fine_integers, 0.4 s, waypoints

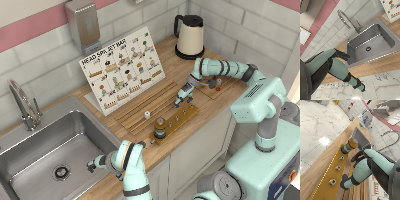R 478 -30 113, 1 2 -100, 18 98 2, 29, tips 13 10 93, 13 68 94, 5 37 62. L 356 479 272, 0 0 -100, -91 -42 -1, 81, tips 13 10 103, 18 -89 104, 3 -90 105. Base. Camera -88 690 1118, 50 -46 -73, -68 -73 -1
47752,-2977,11294,2870,31205,302,2909,1313,1044,9288,1293,6754,9355,505,3672,6212,35594,47869,27191,-26405,16898,-21,8060,1271,1031,10332,1783,-8903,10426,342,-8952,10525,0,0,0

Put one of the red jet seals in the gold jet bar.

47984,-12299,8979,5208,30964,443,2729,1316,1271,9061,1301,6663,9154,505,3672,6312,35602,47835,27208,-26397,16886,-5,8060,1268,1030,10332,1784,-8903,10426,342,-8952,10525,8,4,-1
